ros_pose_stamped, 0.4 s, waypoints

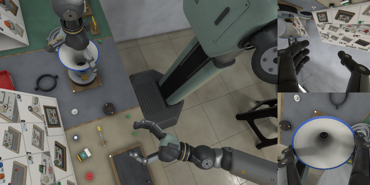R 521 -68 178, -1 -1 -100, 45 -89 0, 126, tips 0 -81 142, 23 74 146, 0 80 143, -23 75 146. L 429 282 176, 81 -57 -12, 57 82 3, 71, tips 0 45 145, 23 -43 147, 0 -44 147, -23 -44 147. Base. Camera 550 296 766, -30 -26 -92, -92 35 20
right_pose: {position: {x: 0.5209, y: -0.0683, z: 0.1778}, orientation: {x: 0.973, y: 0.231, z: -0.003, w: 0.003}}
right_gripper: {position: 0.1261}
right_thumb: {thumb_x: 0.0000, thumb_y: -0.0805, thumb_z: 0.1417}
right_index: {index_x: 0.0230, index_y: 0.0736, index_z: 0.1464}
right_middle: {middle_x: 0.0000, middle_y: 0.0801, middle_z: 0.1434}
right_ring: {ring_x: -0.0230, ring_y: 0.0749, ring_z: 0.1460}
left_pose: {position: {x: 0.4286, y: 0.2817, z: 0.1758}, orientation: {x: 0.236, y: 0.710, z: -0.188, w: 0.637}}
left_gripper: {position: 0.0712}
left_thumb: {thumb_x: 0.0000, thumb_y: 0.0451, thumb_z: 0.1448}
left_index: {index_x: 0.0230, index_y: -0.0435, index_z: 0.1466}
left_middle: {middle_x: 0.0000, middle_y: -0.0438, middle_z: 0.1468}
left_ring: {ring_x: -0.0230, ring_y: -0.0443, ring_z: 0.1466}
base: {forward: 0.0000, left: 0.0000, turn_left: 0.000}

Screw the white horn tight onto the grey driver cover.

right_pose: {position: {x: 0.5198, y: -0.0694, z: 0.1779}, orientation: {x: 0.984, y: -0.180, z: -0.001, w: 0.002}}
right_gripper: {position: 0.1233}
right_thumb: {thumb_x: 0.0000, thumb_y: -0.0654, thumb_z: 0.1478}
right_index: {index_x: 0.0230, index_y: 0.0633, index_z: 0.1487}
right_middle: {middle_x: 0.0000, middle_y: 0.0695, middle_z: 0.1475}
right_ring: {ring_x: -0.0230, ring_y: 0.0671, ring_z: 0.1488}
left_pose: {position: {x: 0.4285, y: 0.2815, z: 0.1759}, orientation: {x: 0.236, y: 0.710, z: -0.188, w: 0.637}}
left_gripper: {position: 0.0715}
left_thumb: {thumb_x: 0.0000, thumb_y: 0.0455, thumb_z: 0.1448}
left_index: {index_x: 0.0230, index_y: -0.0438, index_z: 0.1466}
left_middle: {middle_x: 0.0000, middle_y: -0.0437, middle_z: 0.1468}
left_ring: {ring_x: -0.0230, ring_y: -0.0440, ring_z: 0.1466}
